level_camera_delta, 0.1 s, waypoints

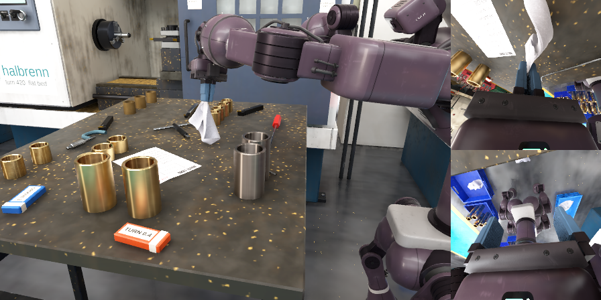R 337 174 1008, 0 100 0, 23 0 97, 94. L -55 214 931, -10 96 -25, 92 18 35, 3. Camera 373, 0 38 93, 100 1 0

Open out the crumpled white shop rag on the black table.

R499500500 L523523526493500503497
